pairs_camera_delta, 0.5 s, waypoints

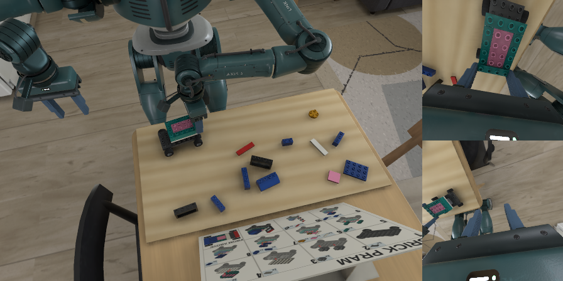R -345 -74 653, 4 51 86, -99 16 -4, 50. L -47 -62 806, 4 51 86, -35 -80 49, 62. Base. Camera 752, -4 -50 -86

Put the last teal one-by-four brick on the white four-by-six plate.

R: position x=+0 y=+0 z=+0 | L: position x=+1 y=+3 z=+6 rotation rx=+0.0 ry=+0.0 rz=-0.1 grip=-11 | base forward=+0 left=+0 turn_left=+0.0
